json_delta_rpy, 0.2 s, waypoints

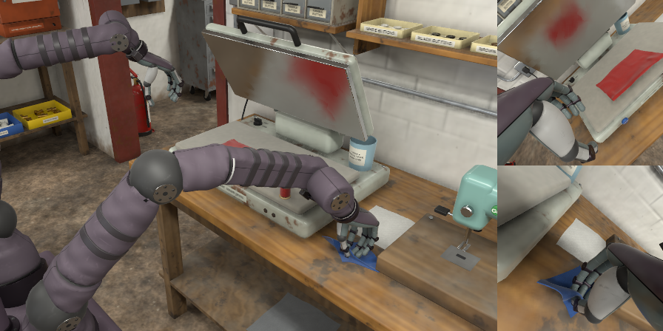R 667 -483 773, 1 -2 -100, 100 -8 1, 0, tips 9 28 138, 20 36 138, 3 42 139, -13 42 136, -28 45 121. L 583 154 1017, 1 -1 -100, -98 20 -1, 56, tips 15 -6 139, 21 -77 140, 4 -77 140, -13 -78 136, -27 -81 121. Camera -120 -931 1498, 61 62 -49, 71 -70 0

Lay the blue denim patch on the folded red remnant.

{"right": {"position": {"x": 3.3, "y": 19.8, "z": -13.2}, "rotation": {"roll": 1.5, "pitch": 0.1, "yaw": -0.5}, "thumb": {"thumb_x": 8.4, "thumb_y": 26.2, "thumb_z": -8.6}, "index": {"index_x": -2.8, "index_y": -11.0, "index_z": -6.5}, "middle": {"middle_x": 1.7, "middle_y": -9.0, "middle_z": -3.9}, "ring": {"ring_x": 0.1, "ring_y": 0.5, "ring_z": -0.1}, "little": {"little_x": 0.0, "little_y": -0.1, "little_z": 0.0}}, "left": {"position": {"x": 0.5, "y": 0.1, "z": -0.2}, "thumb": {"thumb_x": 0.0, "thumb_y": 0.2, "thumb_z": 0.0}, "middle": {"middle_x": 0.0, "middle_y": -0.2, "middle_z": -0.1}, "ring": {"ring_x": 0.1, "ring_y": 0.6, "ring_z": 0.0}, "little": {"little_x": 0.0, "little_y": -0.1, "little_z": 0.0}}}
